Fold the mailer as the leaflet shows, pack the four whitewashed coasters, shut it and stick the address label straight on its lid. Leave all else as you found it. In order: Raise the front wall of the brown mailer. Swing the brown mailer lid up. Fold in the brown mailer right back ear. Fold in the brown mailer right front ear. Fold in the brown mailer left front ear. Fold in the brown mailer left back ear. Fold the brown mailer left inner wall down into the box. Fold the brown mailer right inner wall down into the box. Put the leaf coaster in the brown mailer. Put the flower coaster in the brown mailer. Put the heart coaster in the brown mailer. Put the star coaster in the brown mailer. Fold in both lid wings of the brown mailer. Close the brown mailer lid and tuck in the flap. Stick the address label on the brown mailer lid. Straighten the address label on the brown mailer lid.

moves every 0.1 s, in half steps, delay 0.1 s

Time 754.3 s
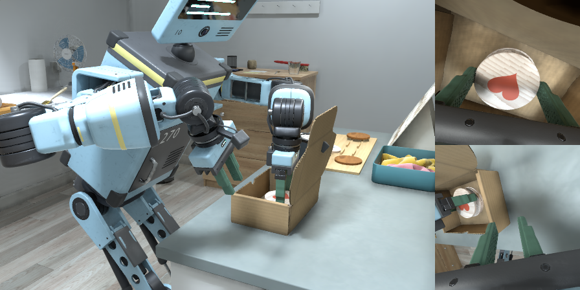C515 R508580462538587532456547424030e412549439 L539605499500600501465501406089e551552575

L497508497
L498506499
L500506500
L502506501
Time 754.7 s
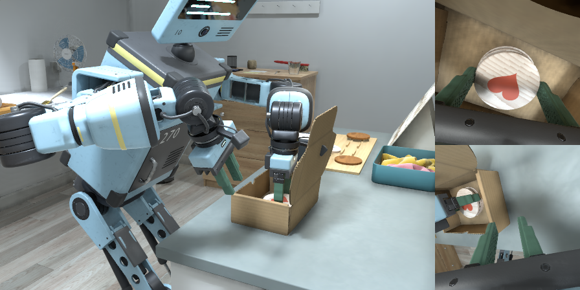C515 R508581462538587532456547424030e411549439 L539606499500600501465501406089e551553575

L501506498
L501506498
L500500500
hold
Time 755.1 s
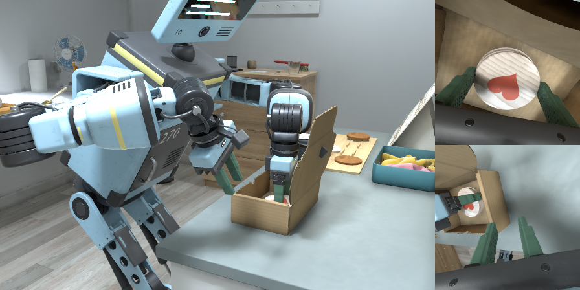C515 R508581462538587532456547424030e412549439 L539607499500600501466501406089e551553575

L500500500
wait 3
L500500500500500500514
L500500500500500500511
hold
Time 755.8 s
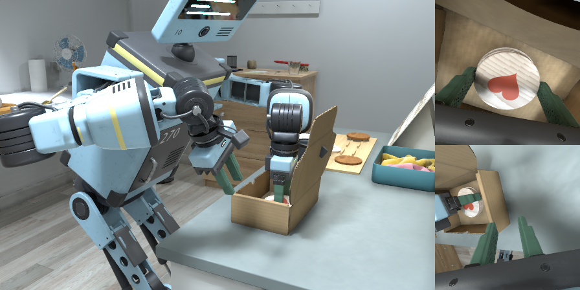C515 R508580462538587532456547424030e412549439 L539607499500600501466501406103e551553575

hold
hold
hold
L498476499
L498450499
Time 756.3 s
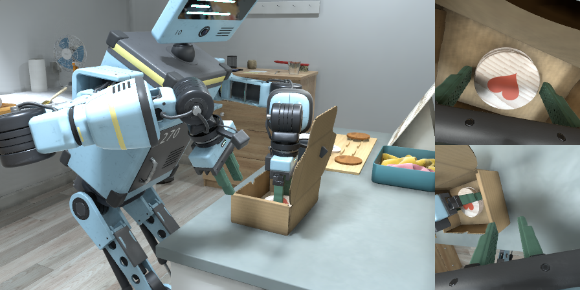C515 R508581462538587532456547424030e412549439 L539605499500600501466501406100e551552575

L500434500
L501432503
L506436513
L511444526500498500504
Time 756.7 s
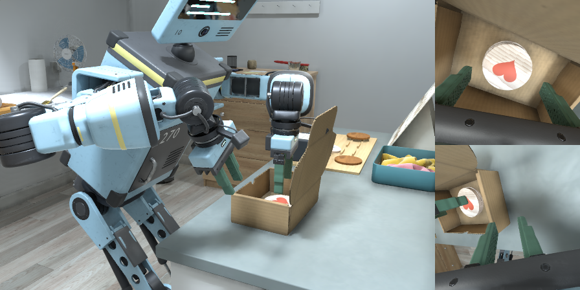C515 R508581462538587532456547424030e411549439 L539591500500600500466500406100e551544576

L522456547500488500500
L532466566500478500500
L536484572499470502500
L534498571500466500500
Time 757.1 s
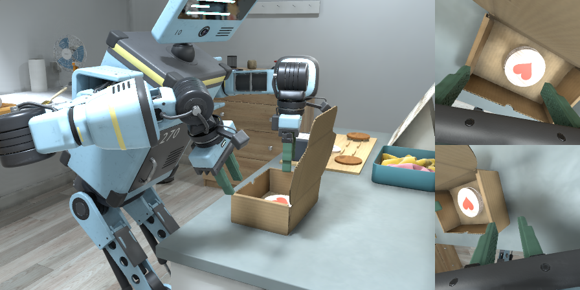C515 R508580462538587532456547424030e411549439 L545583512500600500480500402104e560541588

L531504568502464501500
L530502567502464501500
L530502565502464501500
L530502565502464501500
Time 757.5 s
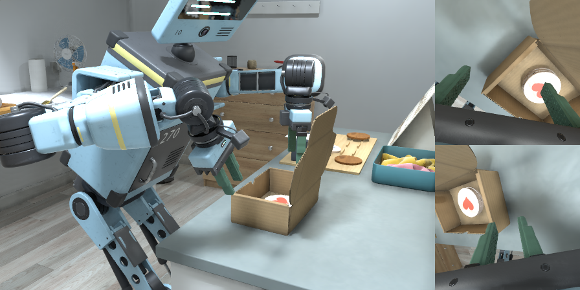C515 R508580462538587532456547424030e411549439 L552584527500600500507500400104e567543602

L534500567500466500500
L537498570500466500500
L537498570500464500500
L535500570500464500500
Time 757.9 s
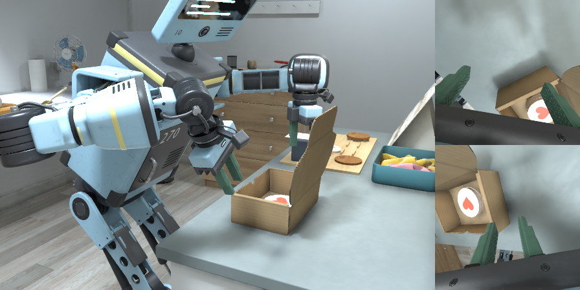C515 R508580462538587532456547424030e411549439 L560584542500600500534500406104e572544618

L533502569502464501500
L531502570501464503500
L531500570500466500500
L533500571500466500500
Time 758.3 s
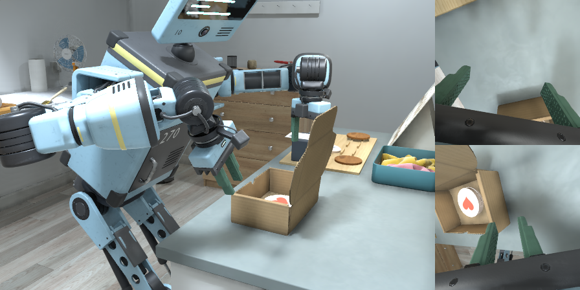C515 R508581462538587532456547424030e411549439 L567584558500600500558500419104e573545634

L533500571502464501500e495496569
L533500571502464501500
L533500569500466500500
L531500570500466500500
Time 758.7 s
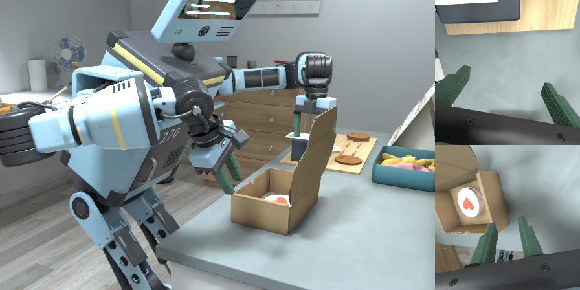C515 R508581462538587532456547424030e411549439 L575584573500600500578500437104e571545649

L529500569500464500500
L529500569500464500500
L528498571502464501500
L529498569502464501500
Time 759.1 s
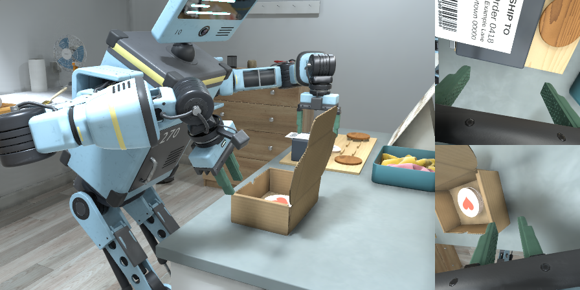C515 R508581462538587532456547424030e411549439 L581584588499600500592500461104e567546663

L530500565500466500500
L532500566500466500500e474494550
Re500502500 L533502564500464500500e476496546
L534502562500464500500
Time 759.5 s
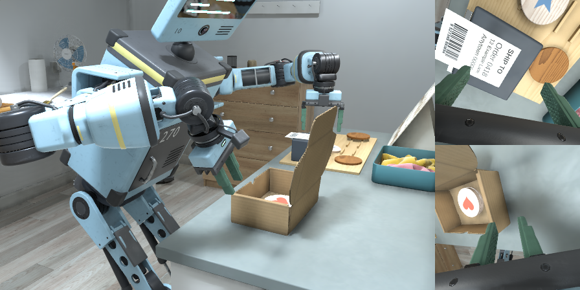C515 R508580462538587532456547424030e411548439 L588584603500600499599500487104e561545674

L533502564502466501500
L536496568501466498500
L534514571501468498500
L534528571500472500500
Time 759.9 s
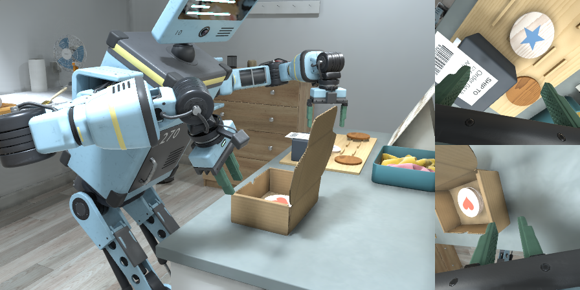C515 R508580462538587532456547424030e411549439 L596585618500600499599500513104e556547683

L529530557500484500500
L522522538
L511512521
hold
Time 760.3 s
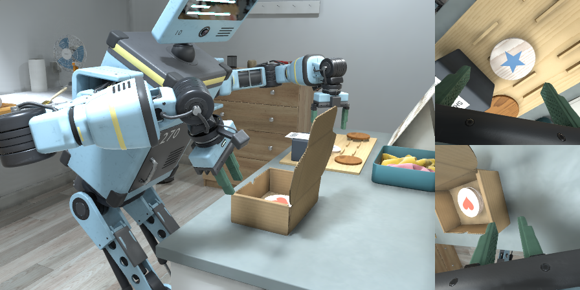C515 R508580462538587532456547424030e411549439 L600590627500600499598500520104e552549687

hold
hold
L516528504505492508500
L527556508510484519500
L518562509510482519500e521510474
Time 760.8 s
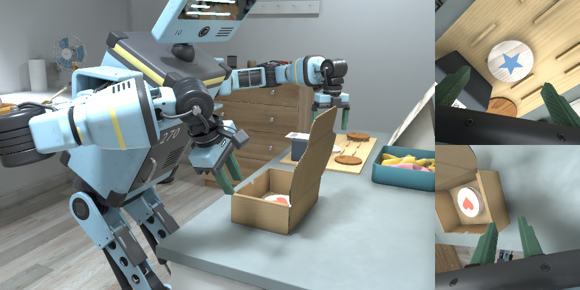C515 R508580462538587532456547424030e411549439 L602594628495600502597504524104e555550683

L502550507508486512500
L494534504504492506500
L496522500
L498512499
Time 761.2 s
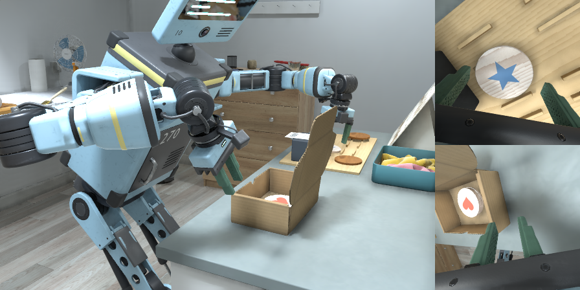C515 R508580462538587532456547424030e412549439 L603604629486599506594511533104e557552682

hold
hold
hold
L498500499
L496504500
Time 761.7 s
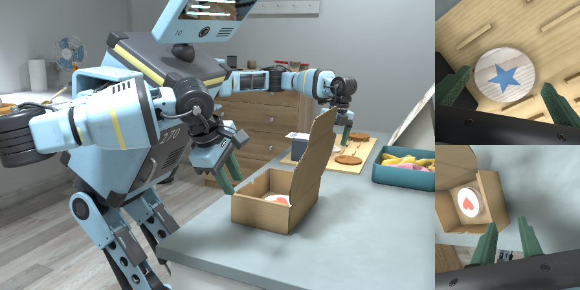C515 R508580462538587532456547424030e412549439 L603605629487599506594511532104e557552682

L494508500
L496510500
L497510501
L500510500
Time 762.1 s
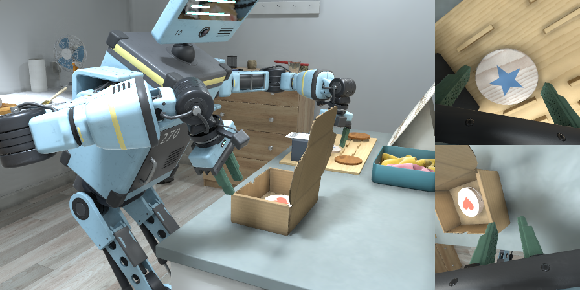C515 R508580462538587532456547424030e412549439 L602607629487599506594511532104e556553682

L500508500
L498506499
L498504499
L500500500
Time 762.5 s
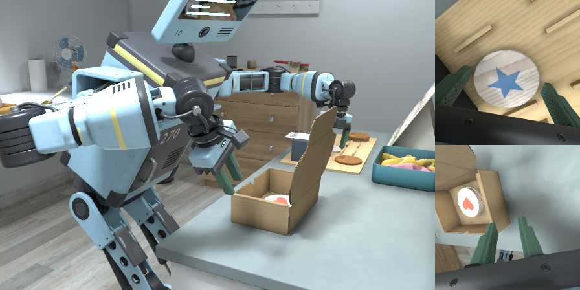C515 R508580462538587532456547424030e412549439 L602608629487599506594510533104e556553683

hold
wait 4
L500498500
hold
L500498500
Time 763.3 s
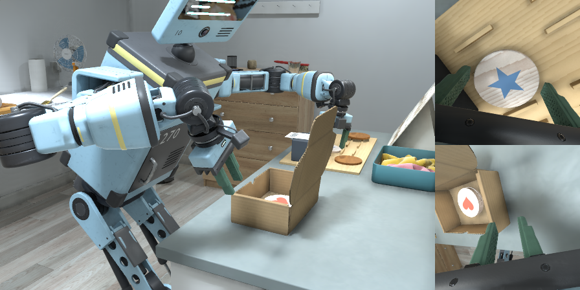C515 R508580462538587532456547424030e412549439 L602608629487599506594511532104e556553682

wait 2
L500500500500500500495
hold
L500500500500500500495
hold
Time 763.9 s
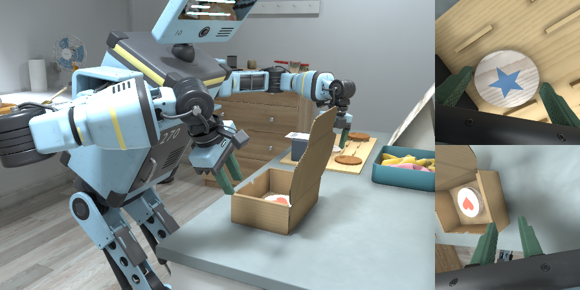C515 R508580462538587532456547424030e412549439 L602607629487599506594511532094e556553682

L500500500500500500495
hold
L500500500500500500495
hold
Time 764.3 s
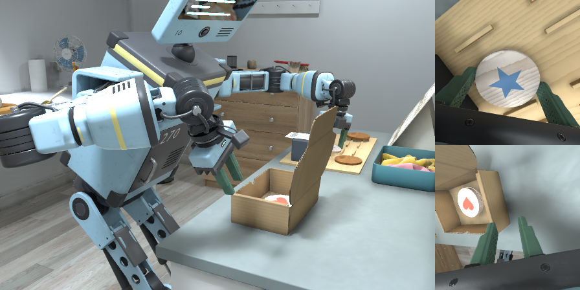C515 R508580462538587532456547424030e412549439 L602607629487599506594511532089e556553682

L500500500500500500495
hold
hold
L500500500500500500514
L500500500500500500508
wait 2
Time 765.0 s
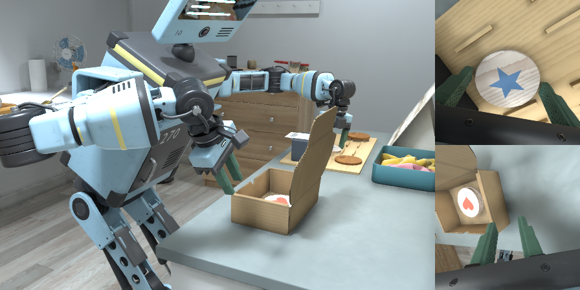C515 R508580462538587532456547424030e412549439 L602607629487599506594511532096e556553682

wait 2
L500502500
L500504500
L499506502
L499506502
L500500500
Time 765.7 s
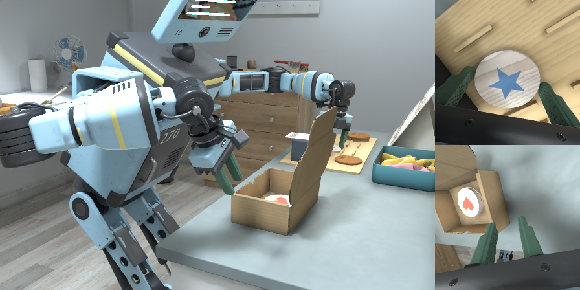C515 R508580462538587532456547424030e412549439 L602608629487599505594511532096e556553683

hold
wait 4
L499500502
hold
hold
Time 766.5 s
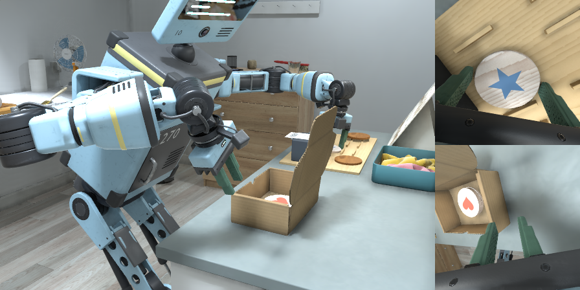C515 R508580462538587532456547424030e412549439 L602608629487599506594511532096e556553683

hold
L500500500500500500495
hold
L500500500500500500495
hold
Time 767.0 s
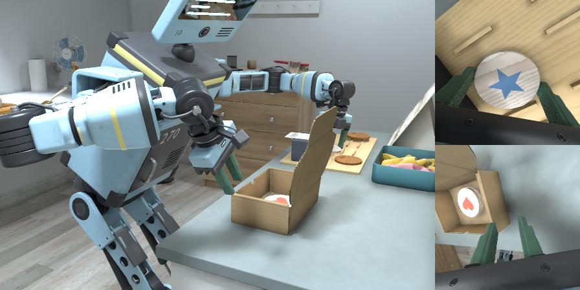C515 R508580462538587532456547424030e412549439 L602608629487599505594511532089e556553683

L500500500500500500495
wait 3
L500488500
L501472498499500497500
L500452500497504492500
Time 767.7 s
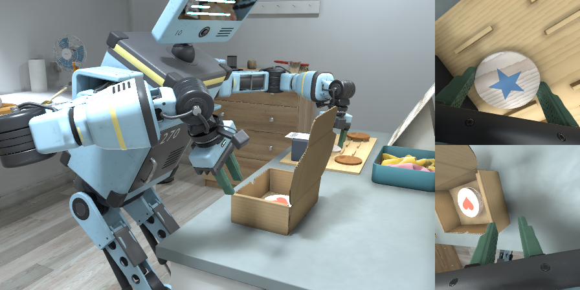C515 R508581462538587532456547424030e412549439 L602606629487599505594511532088e556552683

L499436502494508487500
L497428497492514486500
L492430486492522488500
L487440467494528493500
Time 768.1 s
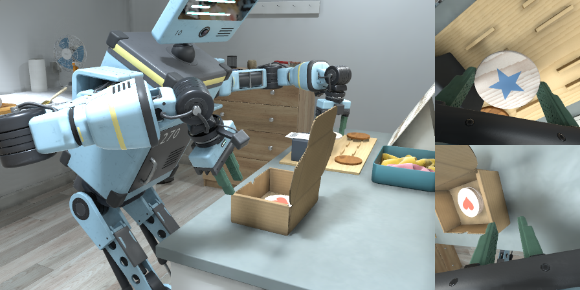C515 R508580462538587532456547424030e412549439 L602592629496600501597503524088e553549686

L479454449497534497500
L470474435499536497500
L461492429500536500500e522492470
L459498424500536500500e525492465
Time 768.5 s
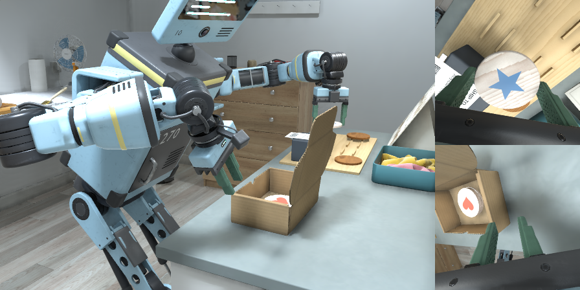C515 R508581462538587532456547424030e412549439 L596584617500600500600500499088e557547681

L460496420500538500500e530494456
Re500504500 L461500418500538500500e531496448
L461500418499536502500
L464498417497536501500
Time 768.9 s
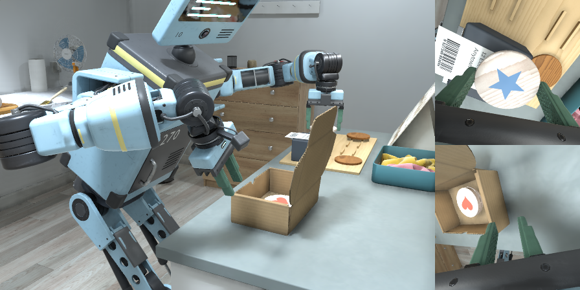C515 R508580462538587532456547424030e412549439 L587583599500600500595500470088e564546669

L465502420500536500500
L465498420500536500500
L462500421500536500500
L461504423500536500500e519494430
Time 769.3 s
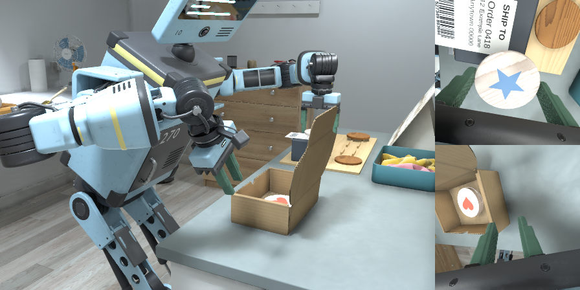C515 R508581462538587532456547424030e412549439 L579583582499600500584501445088e570546654

L460504420500536500500e516492427
L461504418497536501500
L461504418497538501500
L460504420500538500500
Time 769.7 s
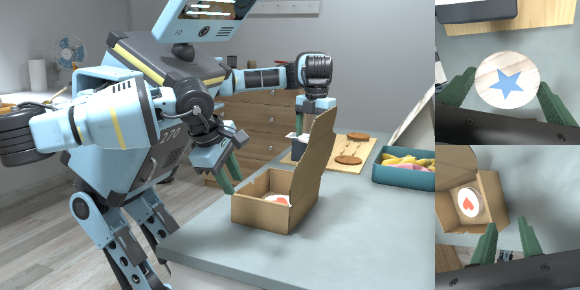C515 R508581462538587532456547424030e412549439 L570584564499600500565501424088e573545638

L460502422500536500500
L460498420500536500500
L463496419498536499500
L465498420498536499500
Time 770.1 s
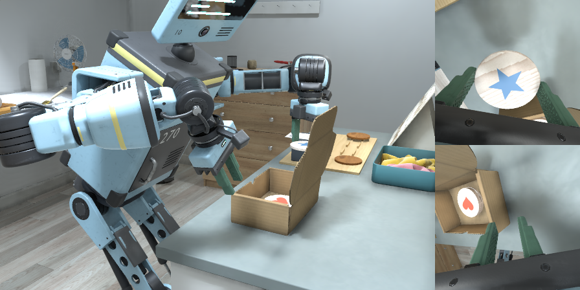C515 R508581462538587532456547424030e412549439 L561584546499600501541501409088e572545619

L467500420500536500500
L467498420500536500500
L465496420498536499500
L460498420498536499500
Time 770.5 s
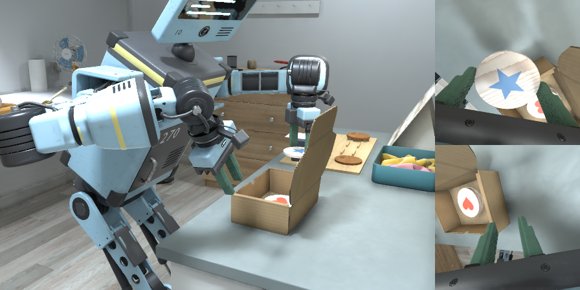C515 R508581462538587532456547424030e412549439 L554584529499600501515501401088e567544601

L458500419498538499500
L458500415498538499500
L458500415500536500500
L463508425500534500500
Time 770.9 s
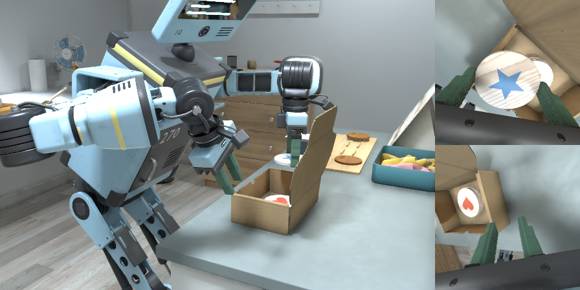C515 R508580462538587532456547424030e412549439 L545584511499600501486501401088e557542583

L470520439498530499500
L480540458498518499500
L487554473
L495560485
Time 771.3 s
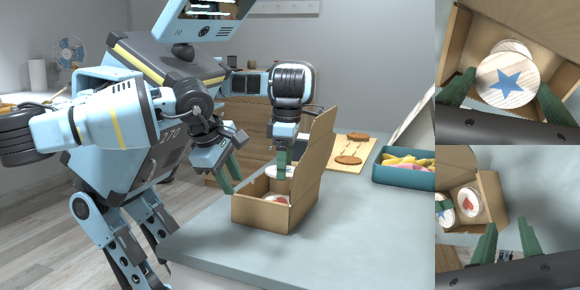C515 R508580462538587532456547424030e412549439 L539590499500600501468501405088e550546574

L501560496
L502548501
L501534503
L501518503
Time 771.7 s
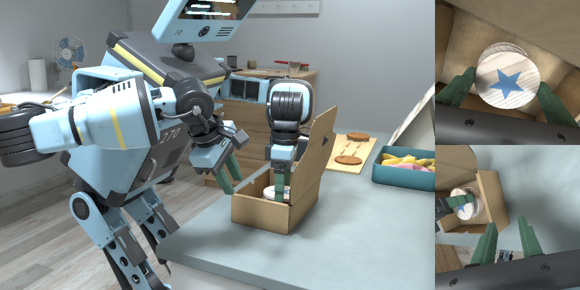C515 R508580462538587532456547424030e412549439 L539602498500600501469501405088e550551574

hold
hold
hold
L500502500
L501506503
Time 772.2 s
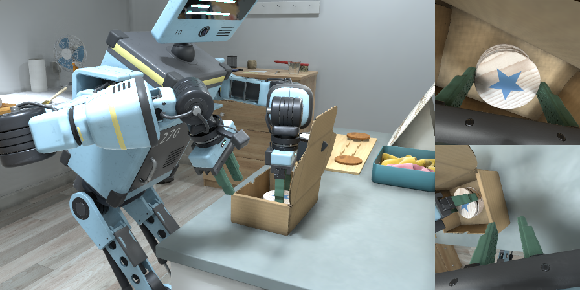C515 R508580462538587532456547424030e411549439 L539603498500600501469501405088e550552574

L503510503
L503508503
L501508503
L501506503
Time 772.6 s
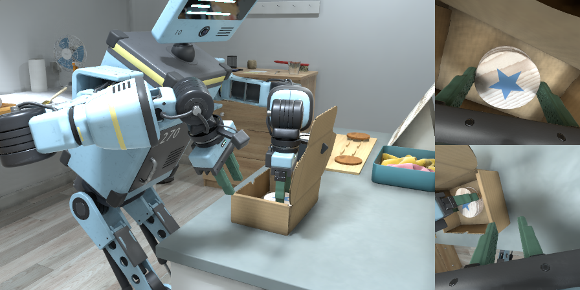C515 R508580462538587532456547424030e411549439 L539605499500600501469501405088e551553575

L500500500
L502500501
hold
L500500500
hold
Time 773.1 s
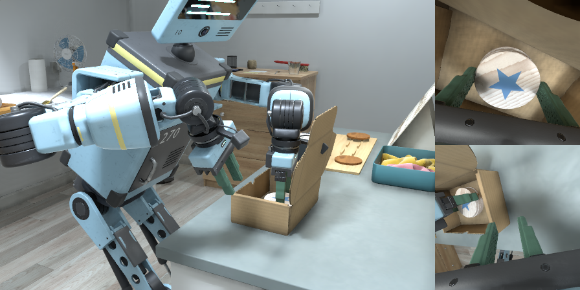C515 R508581462538587532456547424030e411549439 L539605499500600501469501405088e551553575

hold
L500500500500500500514
L502500501500500500512
hold
hold
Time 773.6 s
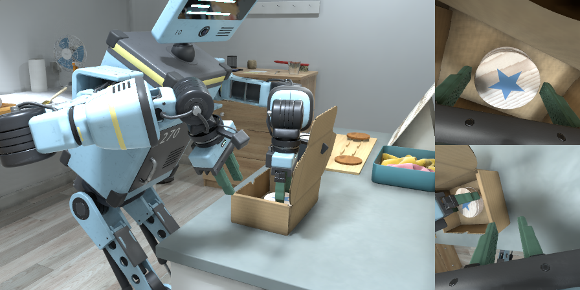C515 R508580462538587532456547424030e411549439 L540605499500600501469501405100e551553575

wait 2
R505492498496488499500 L498466499
R508482495495474496500 L496432500500500500495
R511478494495470496500 L495418507499496502500
R509478493493470495500 L496424516501490503495
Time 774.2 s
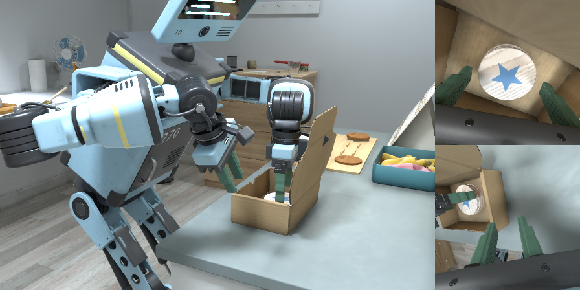C515 R509578461536587534467546418030e415549438 L539595499500600501469500405095e551547575

R508480495493470495500 L504440529500480504500
R510480497493470495500 L508460540501472509495
R510480497493470495500 L514468546501468509500
R510480495493470495500 L516468547503468510495
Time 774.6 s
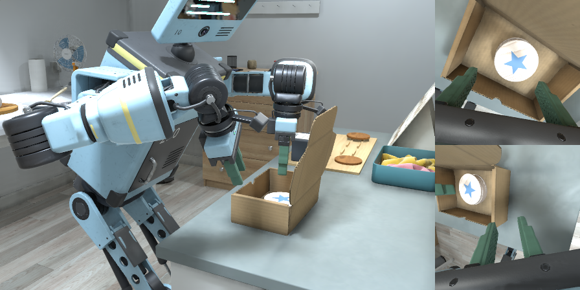C515 R511573460531588537488543410030e421549437 L540584506495600500486500401085e556543582

R513482494495470496500 L517468545503468510500
R519484496495468496500 L517470545501468509495e528472550
R521486495493468495500 L519470546501466509500e527472551
R519486495491470495500e539494498 L520468542503466510495e523482545
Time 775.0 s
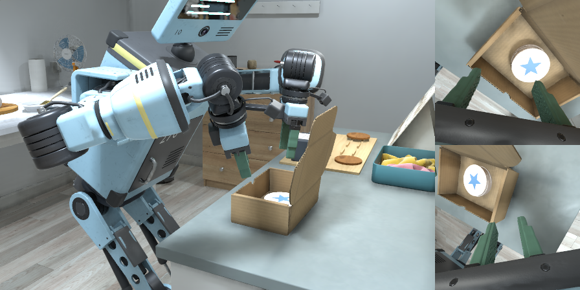C515 R515569459524588541512539409030e430548436 L544576516489599499510500401075e563538593

R518486492493470497500e539490500 L524474533503468510500
R520480493493468495500 L531472521501470509495
R521486495493468495500 L535476516501470509500
R519486496493470495500 L537478516503468510495
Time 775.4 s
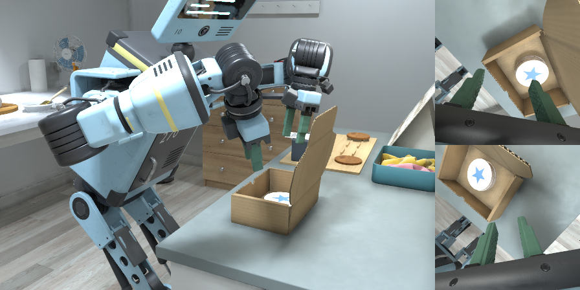C515 R519566458518590541535533412030e439546436 L550570522482598496534503406065e565536600

R517482496493470495500 L537472516501468509500
R517482496493468495500 L533474515501468509495
R519482496493468495500 L533476515502468507500
R520480497493470495500 L533478515502470507495
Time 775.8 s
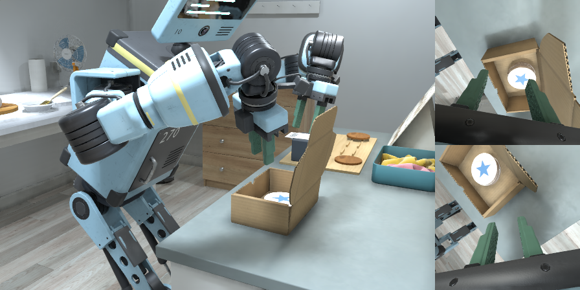C515 R522562457511591540556527422030e447545437 L557565526477597492556507417055e567534605

R520480497493470495500 L532476517501470509500
R522486498493468495500e535478509 L534478511501468509495
R537496497493468495500e541472512 L540488492502470507500
R551504496493470495500 L546498471502472507495
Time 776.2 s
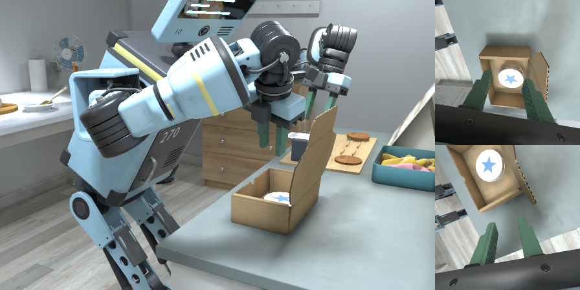C515 R527559457505593537574521436030e456540440 L565560528473595487573511433045e568533607

R555512498493472495500 L549504463502474507500
R552512499493472495500 L546502464500476506495
R537516499494482498500 L530510473499486502500
R522518500 L516518481500494500495
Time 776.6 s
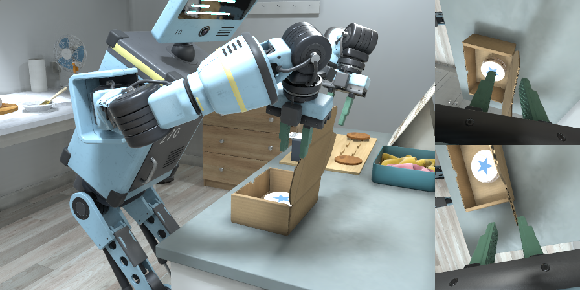C515 R539561456500594534587517453030e468539444 L575560521471594483584516448035e564533599

R509512499e497486501 L506514490e495506490
hold
hold
hold
